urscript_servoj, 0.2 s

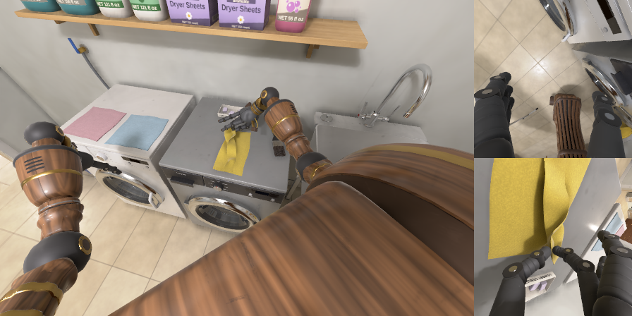R joints 34 28 65 56 -84 -86, 691 -372 74, 37 48 -80, 13 83 55, 1, tips 0 -12 145, 23 77 145, 0 6 147, -23 86 142. L joints 49 0 57 0 -106 90, 699 237 90, 0 0 -100, 0 -100 0, 126, tips 0 76 145, 23 -74 147, 0 -74 147, -23 -74 147. Torso joints 807. Camera 116 -38 675, 54 -32 -78, -51 -86 0
servoj([0.5944, 0.4809, 1.1276, 0.9757, -1.4641, -1.5073]) # right
rq_move(254) # right
set_thumb([0.000, -0.012, 0.145]) # right
set_index([0.023, 0.077, 0.145]) # right
set_middle([0.000, 0.006, 0.147]) # right
set_ring([-0.023, 0.086, 0.142]) # right
servoj([0.8585, -0.0002, 0.9918, -0.0003, -1.8508, 1.5711]) # left
rq_move(0) # left
set_thumb([0.000, 0.076, 0.145]) # left
set_index([0.023, -0.074, 0.147]) # left
set_middle([0.000, -0.074, 0.147]) # left
set_ring([-0.023, -0.074, 0.147]) # left
set_torso([0.807])

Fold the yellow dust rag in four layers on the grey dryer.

servoj([0.5709, 0.5507, 1.0266, 1.1893, -1.3876, -1.6913]) # right
set_thumb([0.000, 0.000, 0.140]) # right
set_middle([0.000, -0.013, 0.138]) # right
set_ring([-0.023, 0.089, 0.139]) # right
servoj([0.8597, 0.0004, 0.9886, 0.0003, -1.8490, 1.5708]) # left
